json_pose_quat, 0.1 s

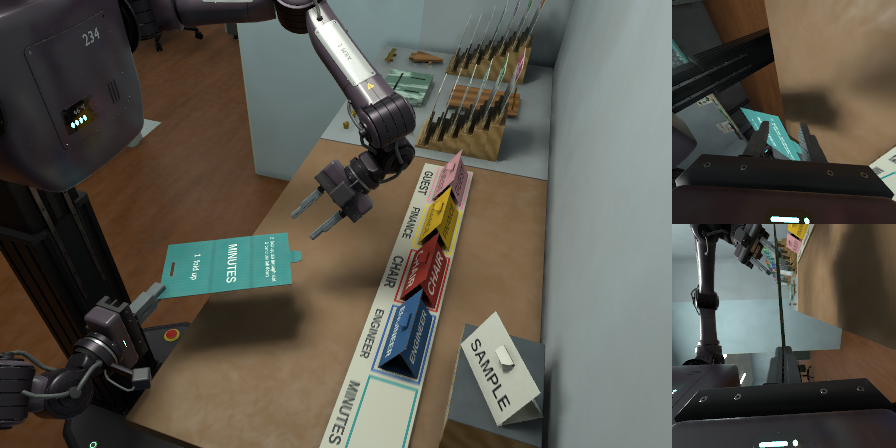R 262 -122 137, 7 100 -4, 6 -4 -100, 0. L 445 103 159, -62 -46 -63, 76 -19 -62, 42. Base. Camera 728 -550 783, -24 71 -66, 94 33 0
{"right": {"position": [0.262, -0.122, 0.137], "rotation": [0.692, -0.720, 0.003, -0.043], "gripper": 0.000}, "left": {"position": [0.445, 0.103, 0.159], "rotation": [0.059, -0.642, -0.634, 0.427], "gripper": 0.042}, "base": [0.000, 0.000, 0.000]}

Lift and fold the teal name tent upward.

{"right": {"position": [0.254, -0.114, 0.132], "rotation": [0.699, -0.709, 0.022, -0.092]}, "left": {"position": [0.446, 0.105, 0.161], "rotation": [0.088, -0.584, -0.652, 0.476]}}
